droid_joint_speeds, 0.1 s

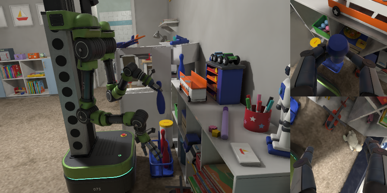R joints 26 -19 118 20 -108 30, 363 -322 379, 38 -19 -90, 48 -79 37, 126, tips 0 -75 146, 12 74 147, -12 74 147. L joints -52 0 138 -27 -83 140, 443 4 661, 66 35 -66, 46 -89 -2, 23, tips 0 19 144, 12 -21 146, -12 -21 146. Torso joints 218. Camera 350 -1197 998, 0 95 -30, 100 -1 -6

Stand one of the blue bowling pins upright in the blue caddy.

[0.00, 0.00, 0.00, 0.00, 0.00, 0.00, 0.00, 0.000, 0.000, 0.000, 0.000, 0.000, 0.000, 0.000, 0.000, 0.000, 0.11, -0.59, -0.05, 0.66, 0.82, -0.48, 0.93, 0.000, 0.000, 0.000, 0.000, 0.000, 0.000, 0.000, 0.000, 0.000, 0.000]
